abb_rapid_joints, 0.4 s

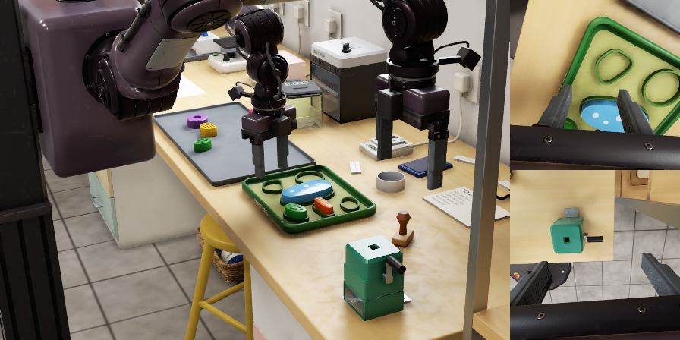R joints 2 126 0 102 -84 36 103, 380 -483 264, 0 0 -100, 0 -100 0, 110. L joints 108 16 -112 108 -68 10 110, 403 18 71, 0 0 -100, 95 32 0, 54. Torso joints 651. Base. Camera -243 -1351 713, 37 84 -39, 91 -42 -4
T_ROB_R: MoveAbsJ [2.4,126.0,-0.4,101.7,-84.0,35.6,102.8], vmax, fine, tool0;
T_ROB_R: g_MoveTo 110.0;
T_ROB_L: MoveAbsJ [107.6,15.7,-111.8,108.4,-68.4,10.5,110.1], vmax, fine, tool0;
T_ROB_L: g_MoveTo 53.7;
Set_torso [650.8];
Set_base [0.0,0.0,0.0];

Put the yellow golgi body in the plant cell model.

T_ROB_R: MoveAbsJ [2.4,126.1,-0.5,101.6,-84.0,35.7,102.6], vmax, fine, tool0;
T_ROB_L: MoveAbsJ [110.6,31.6,-116.6,116.4,-68.3,8.7,99.3], vmax, fine, tool0;
Set_torso [649.6];
Set_base [0.0,-0.1,0.0];
